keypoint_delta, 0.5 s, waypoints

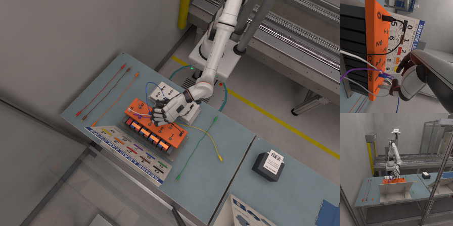R -45 915 348, -86 46 23, -28 -4 -96, 12, tips 24 43 154, 25 91 157, 9 62 105, -14 57 94, -30 55 84. Base. Camera 1113, 5 94 35, 100 -5 0

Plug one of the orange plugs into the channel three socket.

R416425502556567493536550506t501499500i500500500m500500500r500500500l501501500 B500500500
